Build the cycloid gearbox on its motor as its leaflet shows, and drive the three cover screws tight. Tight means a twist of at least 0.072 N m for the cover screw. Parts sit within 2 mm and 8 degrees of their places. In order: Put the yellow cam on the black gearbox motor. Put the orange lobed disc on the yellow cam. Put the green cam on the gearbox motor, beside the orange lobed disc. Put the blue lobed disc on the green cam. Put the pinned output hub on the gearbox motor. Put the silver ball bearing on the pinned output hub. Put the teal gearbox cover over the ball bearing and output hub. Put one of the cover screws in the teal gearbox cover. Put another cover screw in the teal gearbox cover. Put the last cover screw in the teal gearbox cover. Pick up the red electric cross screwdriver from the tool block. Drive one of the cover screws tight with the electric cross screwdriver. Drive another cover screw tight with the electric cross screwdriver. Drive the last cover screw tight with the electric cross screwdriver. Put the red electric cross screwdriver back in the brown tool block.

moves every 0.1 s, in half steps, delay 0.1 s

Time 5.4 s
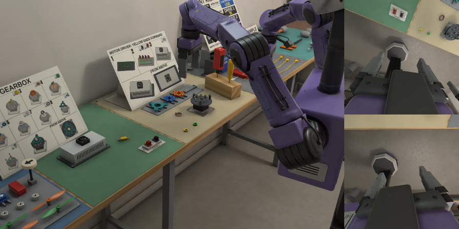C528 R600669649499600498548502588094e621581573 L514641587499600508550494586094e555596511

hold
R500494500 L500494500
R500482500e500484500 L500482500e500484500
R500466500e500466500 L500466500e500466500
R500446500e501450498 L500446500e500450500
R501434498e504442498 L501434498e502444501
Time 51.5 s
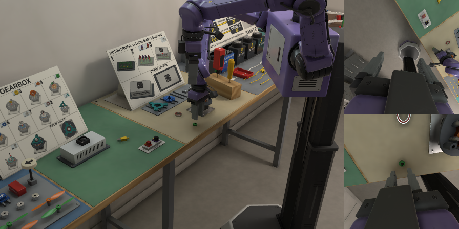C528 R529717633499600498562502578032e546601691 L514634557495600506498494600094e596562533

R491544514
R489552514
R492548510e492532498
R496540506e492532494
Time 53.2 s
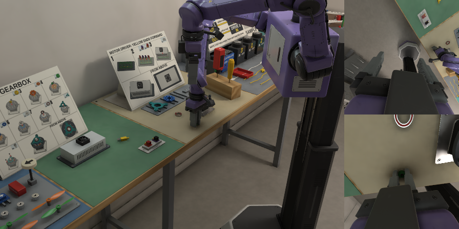C528 R528729635499600498562502578019e544609689 L514634557495600506498494600094e596562533

R500462500
R500448500
R502442500e511462519
R502446498e511468519
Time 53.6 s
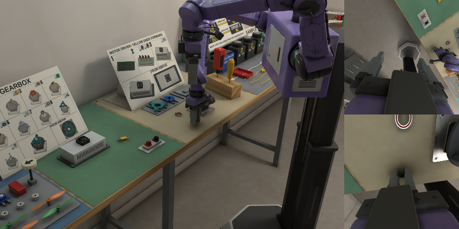C528 R528723635499600498562502578019e545604691 L514634557495600506498494600094e596562533

R502458500
R500472500
hold
hold
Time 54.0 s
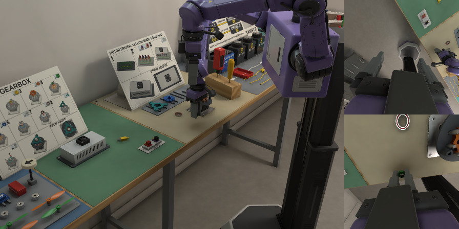C528 R528716635499600498562502578019e546601693 L514634557495600506498494600094e596563533

hold
hold
R503482512500488500500
R507462526500472500500
R512440549500452500500e523470571
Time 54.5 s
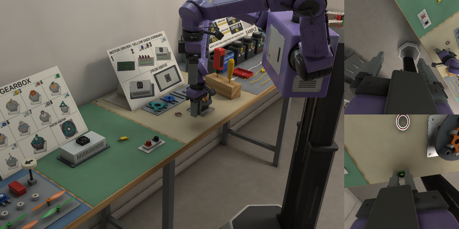C528 R528714636499600498558502581019e547599695 L514634557495600506498494600094e596562533

R517430569500438500500e534468596
R520434587500430500500e543476614
R524446601500426500500e551486620
R525468609502424500500e555500623
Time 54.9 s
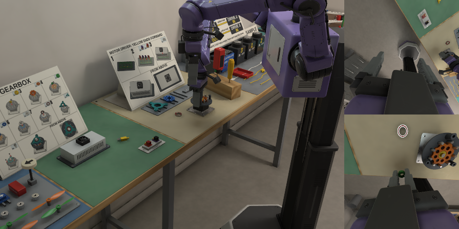C528 R531704647499600497527503596019e553595711 L515634557495600506498494600094e596562533

R529490613502424500500e559516619
R527514607502426498500e553530606
R526532595502432498500e546538588
R519542571502444498500
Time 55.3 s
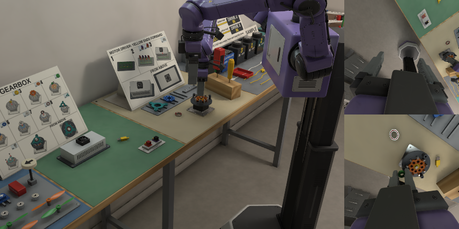C528 R535703662500600497492503600019e562598729 L515634557495600506498494600094e596562533

R512544545502458500500
R505534522
R502522508
R500512502500496500500
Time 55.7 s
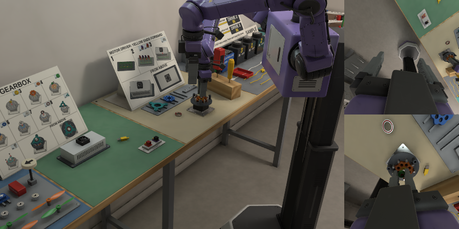C528 R537710669501600498470502595019e563602733 L514634557495600506498494600094e596562533

hold
hold
hold
hold
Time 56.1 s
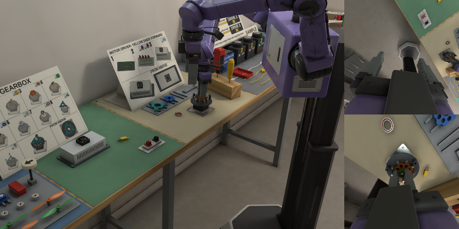C528 R537710669501600498469502595019e563603733 L514634557495600506498494600094e596562533

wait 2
R502502502
R502502504500498500500
hold
R502502504
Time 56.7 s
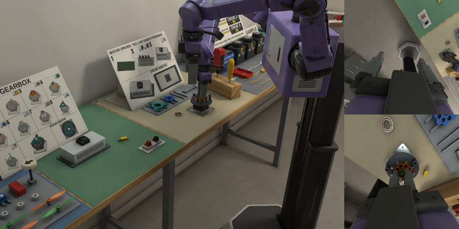C528 R537711669501600498469502595019e563603733 L514634557495600506498494600094e596562533

R500508502
R500514500
R500514500
hold
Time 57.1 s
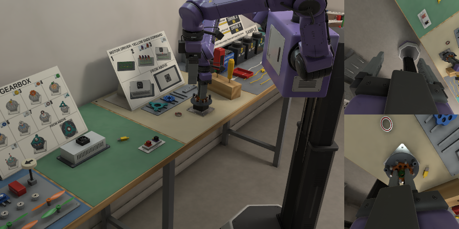C528 R537712669501600498469502595019e563603733 L514634557495600506498494600094e596562533

hold
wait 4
R502502500
R502504500
hold
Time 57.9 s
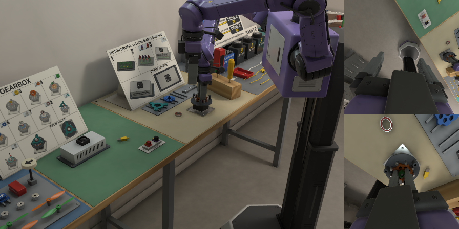C528 R537713669501600498469502595019e562604732 L514634557495600506498494600094e596562533

R502504500
hold
R502502500500500500514
R502502500500500500505
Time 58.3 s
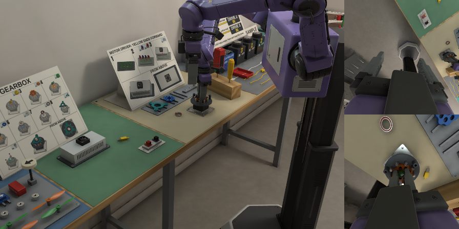C528 R537713669501600498469502595033e562604732 L514634557495600506498494600094e596562533

hold
hold
hold
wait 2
R498480502500502500500
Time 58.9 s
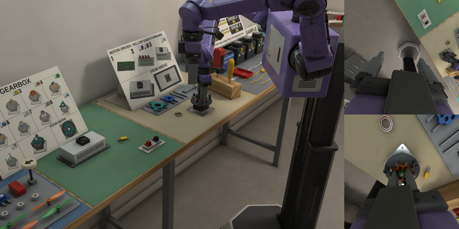C528 R537713669501600498469502595024e562604732 L514634557495600506498494600094e596562533

R492464504500506500540e516484511
R477452513500520500540e523480517
R461456520500532500540e521484517
R445464532500544500511e517488513
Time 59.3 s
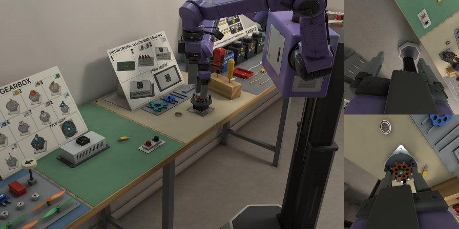C528 R534708671501600498476502597066e565602734 L515634557495600506498494600094e596562533

R436474537500548500500e512492509
R430484541500550500500e504496502
R426494541500552500500e498500498
R426504541500552500500e490504492
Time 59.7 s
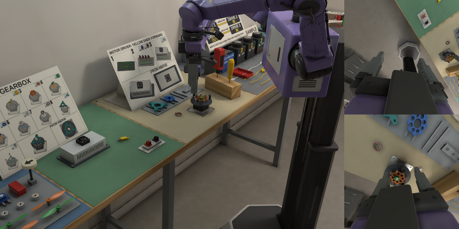C528 R523704677500600498502502600068e566601735 L514634557495600506498494600094e596562533

R426512539500552500500e485508487
R428518541500550500500e483512487
R426524543500546500500e479518485
R420536544500532502500e473530483
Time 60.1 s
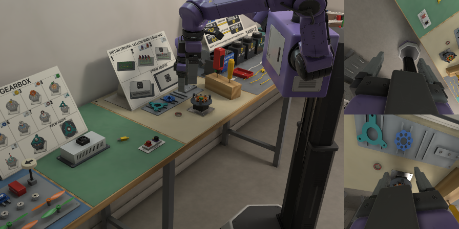C528 R510707685500600498532502595068e563602733 L514634557495600506498494600094e596562533

R418544544e469540481
R430546537
R449542528
R471532517
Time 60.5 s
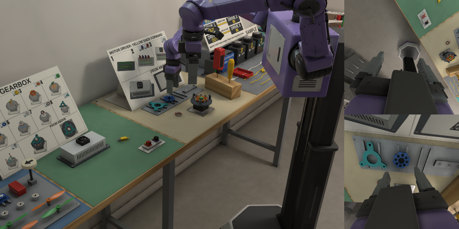C528 R501714690500600498537502593068e559608730 L514634557495600506498494600094e596562533

R486520507
hold
R498504500500500500500
R500502500
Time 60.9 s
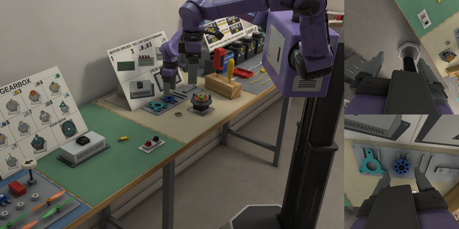C528 R499716691499600498537502593068e558610729 L515634557495600506498494600094e596562533

hold
hold
R500518500
R500534500
R502546500
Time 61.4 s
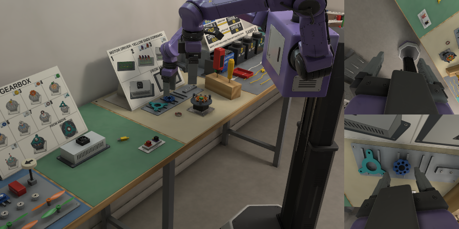C528 R499718691500600498537502593068e557611729 L515634557495600506498494600094e596562533

R500544500
R500534500
R500522502
hold
